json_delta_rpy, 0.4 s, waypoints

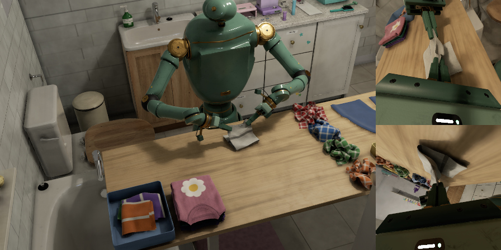R 526 -115 79, 3 83 -56, -76 -34 -55, 3. L 514 -11 78, 17 -85 -51, -80 18 -57, 3. Base. Camera 1886 -603 1243, -77 17 -62, 26 96 -7

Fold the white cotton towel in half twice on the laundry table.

{"right": {"position": {"x": 10.0, "y": 0.5, "z": 9.7}, "rotation": {"roll": 4.3, "pitch": 11.9, "yaw": -4.4}}, "left": {"position": {"x": 9.8, "y": 2.2, "z": 9.3}, "rotation": {"roll": -6.6, "pitch": 10.2, "yaw": 4.7}, "grip": 0.04}, "base": {"forward": -0.1, "left": 0.0, "turn_left": 0.0}}
